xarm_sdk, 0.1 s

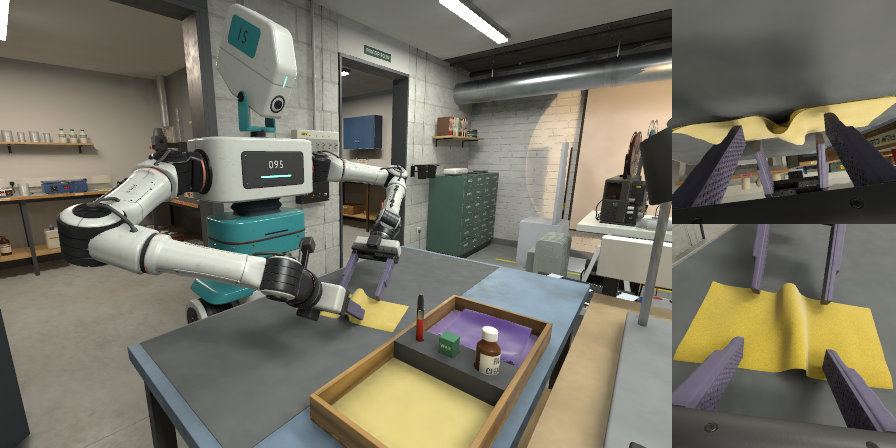R 421 -37 23, -24 78 -58, 96 29 0, 88. L 389 72 24, 23 -79 -57, 96 28 0, 89. Base. Camera 892 -532 364, -68 70 -20, 72 70 -1
right.set_servo_cartesian([421.0, -37.0, 23.2, 179.6, -54.7, 107.4])
right.set_gripper_position(587)
left.set_servo_cartesian([389.5, 71.9, 24.2, -179.6, 55.1, 106.9])
left.set_gripper_position(589)
base.move(0.0, 0.0, 0.0)

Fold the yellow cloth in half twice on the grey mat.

right.set_servo_cartesian([421.1, -37.0, 23.1, 179.7, -54.7, 107.3])
right.set_gripper_position(554)
left.set_servo_cartesian([389.5, 72.0, 24.1, -179.7, 55.1, 106.9])
left.set_gripper_position(556)
base.move(-0.1, 0.0, 0.0)
